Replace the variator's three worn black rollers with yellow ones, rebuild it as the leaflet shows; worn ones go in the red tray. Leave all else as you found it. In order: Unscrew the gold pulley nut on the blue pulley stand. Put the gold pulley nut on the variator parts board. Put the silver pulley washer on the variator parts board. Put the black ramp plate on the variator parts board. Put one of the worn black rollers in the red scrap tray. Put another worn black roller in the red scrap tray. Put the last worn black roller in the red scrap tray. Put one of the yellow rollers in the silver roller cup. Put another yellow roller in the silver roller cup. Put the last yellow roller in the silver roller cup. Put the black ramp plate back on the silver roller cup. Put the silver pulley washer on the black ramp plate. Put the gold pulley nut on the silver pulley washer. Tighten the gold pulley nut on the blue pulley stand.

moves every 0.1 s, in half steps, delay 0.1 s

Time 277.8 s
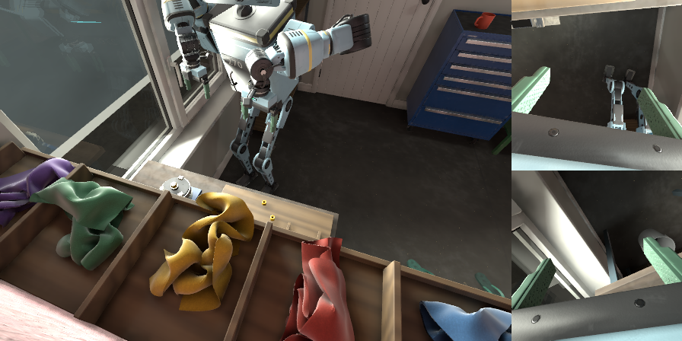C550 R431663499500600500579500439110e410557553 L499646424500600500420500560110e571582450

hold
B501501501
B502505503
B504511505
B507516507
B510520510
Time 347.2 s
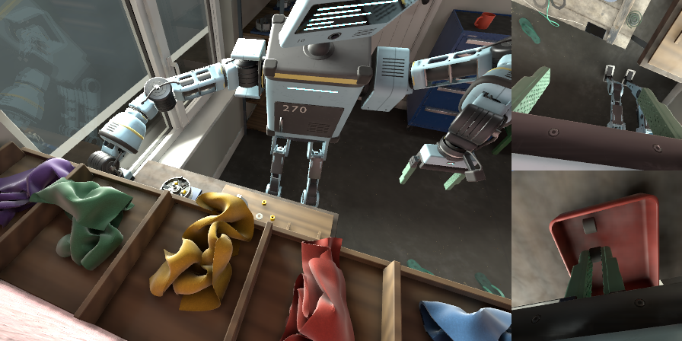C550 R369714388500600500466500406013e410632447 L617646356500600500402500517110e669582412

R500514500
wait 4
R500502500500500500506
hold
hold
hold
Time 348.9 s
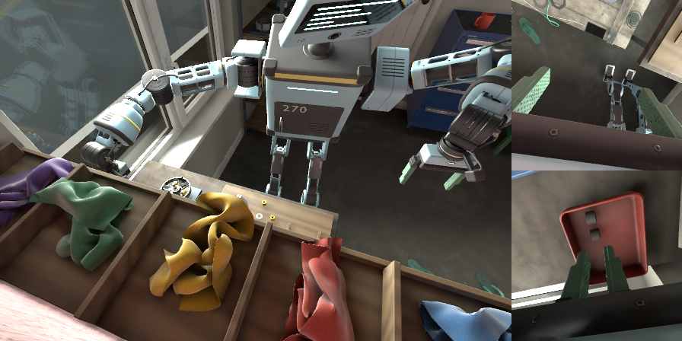C550 R369700388500600500466500406019e409626450 L617646356500600500402500517110e669582412

R519444505500488500500
R544472509501474498500
R570492514503460500500
R592500518502448501500
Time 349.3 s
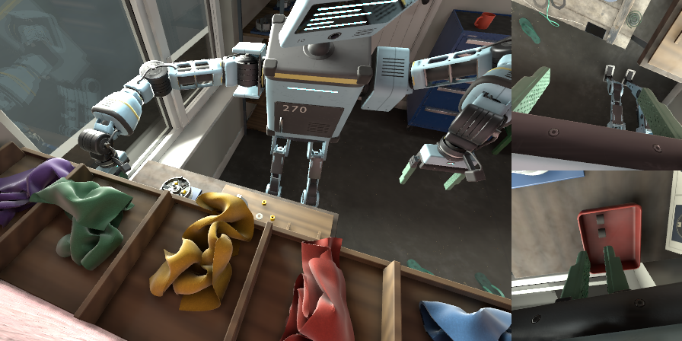C550 R376690389500600500479500402019e407622457 L617646356500600500402500517110e669582412

R604500523500440500500
R607500522500438500500
R607500522501440498500
R605502521501440498500e497498518
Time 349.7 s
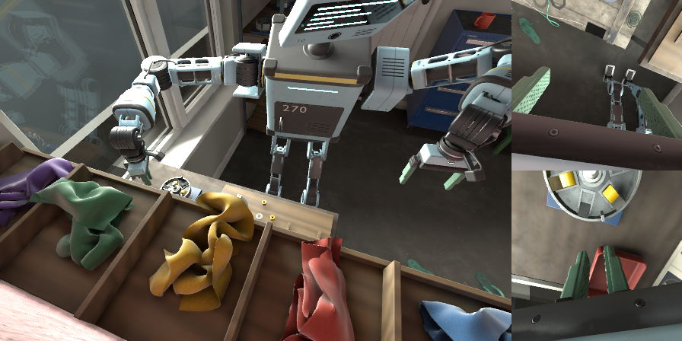C550 R399690394499600500523500403019e405622468 L617646356500600500402500517110e669582412

R604502520501442498500
R596500519501446498500
R572510515501458498500
R539528508501476498500
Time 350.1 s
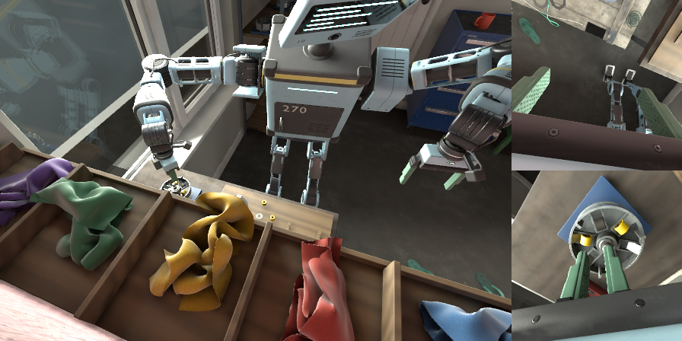C550 R420690398500600500561500420019e405622472 L617646356500600500402500517110e669582412

R516532502
R506518499501498498500
hold
hold
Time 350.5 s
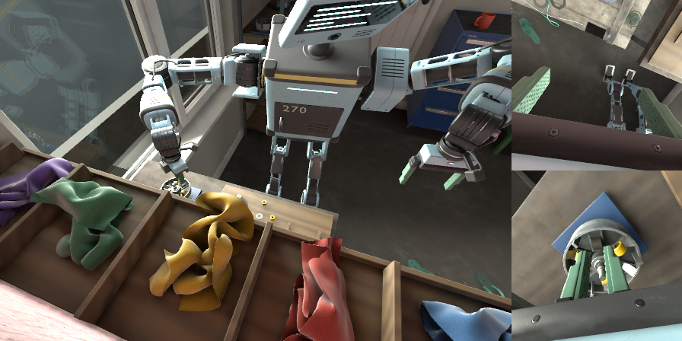C550 R424695398500600501566500425019e405623471 L616646356500600500402500517110e669582412

hold
R500508500
R500518500
R500528500
R501532498
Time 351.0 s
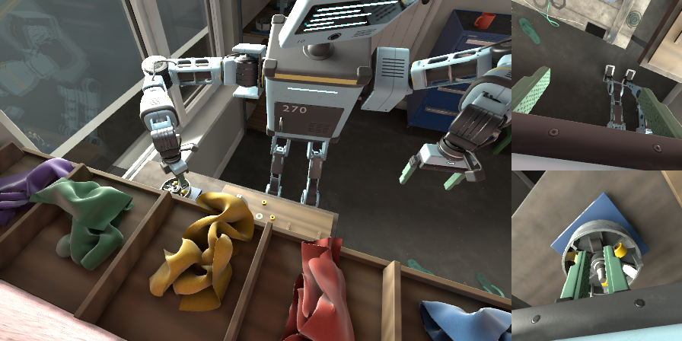C550 R424697398500600501566500425019e405623470 L617646356500600500402500517110e669582412

R500528497
R500522497
R500512500
hold
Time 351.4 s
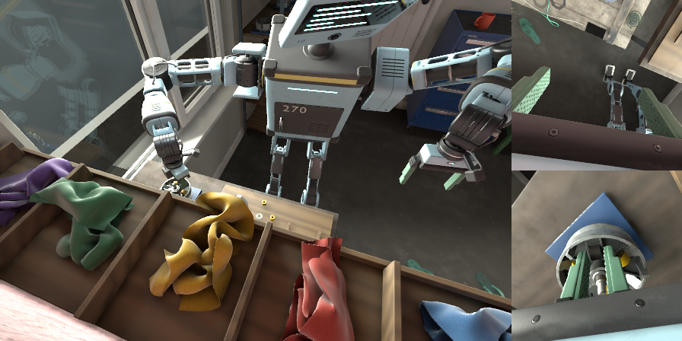C550 R424703398500600501566500425019e405624468 L617646356500600500402500517110e669582412

hold
hold
R500500500500500500491
hold
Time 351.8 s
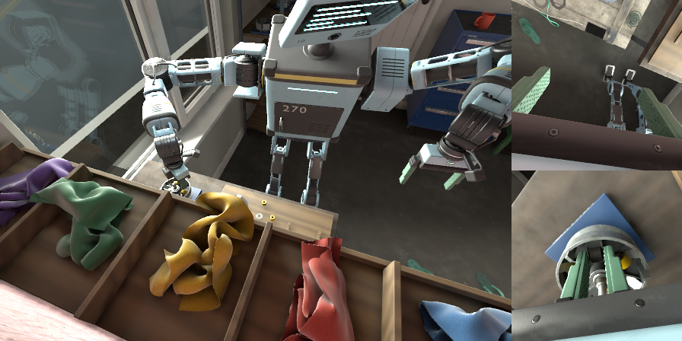C550 R424703398500600501566500425019e405624468 L617646356500600500402500517110e669582412

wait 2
R500498500
R500488500
R500472500
R500446500
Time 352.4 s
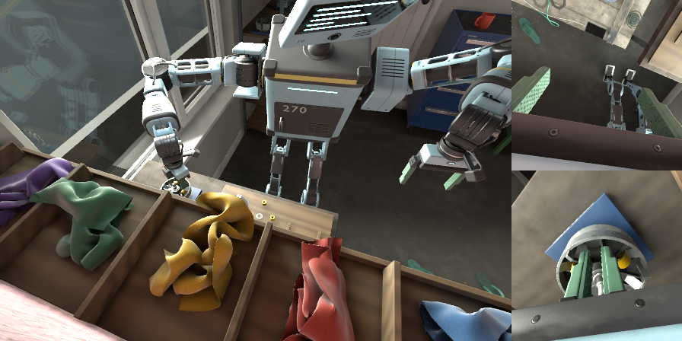C550 R424702398500600501566500425013e405624469 L617646356500600500402500517110e669582412

R498426499
R482430494
R461448488e500484500
R433474476
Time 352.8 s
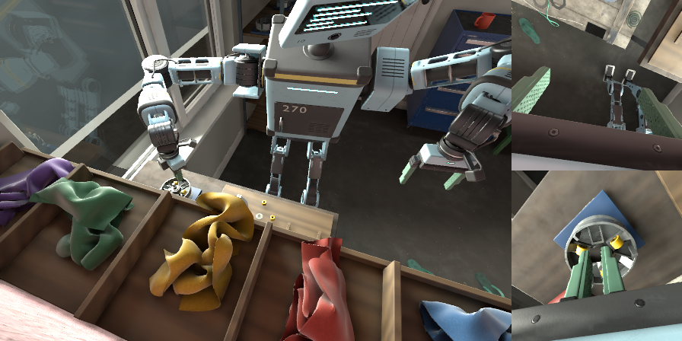C550 R422689398500600500566500425013e405623471 L617646356500600500402500517110e669582412

R409492467500502500500
R397502466
R396500465
R397500463
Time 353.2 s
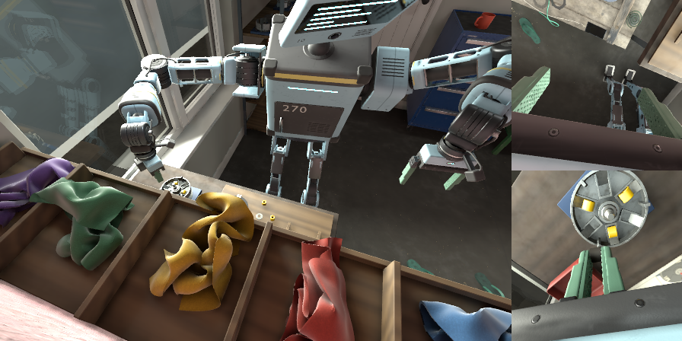C550 R404685392501600501565500424013e405621467 L617646356500600500402500517110e669582412

R397500463e513488444
R403500465499502502500
R409500467
R422512473
